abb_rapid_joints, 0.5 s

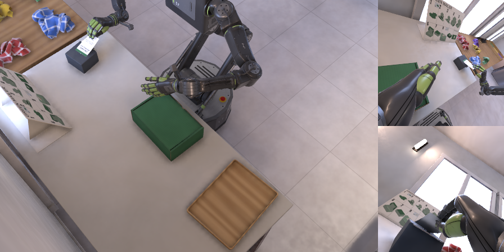R joints 51 72 -102 117 -77 -73 137, 472 -278 889, 94 12 -33, 32 4 94, 0, tips 15 42 124, 20 53 125, 5 53 125, -13 49 121, -28 51 109. L joints 64 65 -51 92 127 -76 35, 442 216 1020, -52 -75 -41, -84 36 40, 29, tips 55 -104 75, 27 -143 97, 5 -153 102, -17 -144 97, -40 -123 85. Torso joints 356. Base. Camera 1150 1093 2506, -36 -35 -87, -72 70 1
T_ROB_R: MoveAbsJ [50.7,71.7,-102.4,117.3,-77.4,-73.1,137.0], vmax, fine, tool0;
T_ROB_R: g_MoveTo 0.0;
T_ROB_R: Set_thumb [14.9,42.2,123.7];
T_ROB_R: Set_index [20.5,53.1,125.3];
T_ROB_R: Set_middle [4.5,52.8,125.1];
T_ROB_R: Set_ring [-12.5,49.0,120.5];
T_ROB_R: Set_little [-27.7,50.6,109.1];
T_ROB_L: MoveAbsJ [64.0,64.6,-51.5,92.1,127.2,-76.1,34.7], vmax, fine, tool0;
T_ROB_L: g_MoveTo 29.5;
T_ROB_L: Set_thumb [55.4,-103.8,74.8];
T_ROB_L: Set_index [26.5,-143.3,97.1];
T_ROB_L: Set_middle [4.6,-153.2,101.7];
T_ROB_L: Set_ring [-17.5,-144.4,97.2];
T_ROB_L: Set_little [-39.7,-123.3,84.6];
Set_torso [355.5];
Set_base [0.0,0.0,0.0];

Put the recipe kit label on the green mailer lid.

T_ROB_R: MoveAbsJ [51.4,74.6,-101.5,121.3,-76.6,-71.9,135.6], vmax, fine, tool0;
T_ROB_R: g_MoveTo 0.3;
T_ROB_R: Set_thumb [16.8,53.8,119.7];
T_ROB_R: Set_index [20.1,47.2,123.0];
T_ROB_R: Set_middle [4.7,48.8,123.2];
T_ROB_R: Set_ring [-12.5,48.8,120.4];
T_ROB_R: Set_little [-27.5,51.4,109.1];
T_ROB_L: g_MoveTo 29.2;
T_ROB_L: Set_thumb [55.5,-104.2,75.0];
T_ROB_L: Set_index [26.4,-142.7,96.7];
T_ROB_L: Set_middle [4.6,-153.1,101.9];
T_ROB_L: Set_ring [-17.4,-144.4,97.2];
T_ROB_L: Set_little [-39.6,-122.7,85.2];
Set_base [0.0,0.2,0.0];
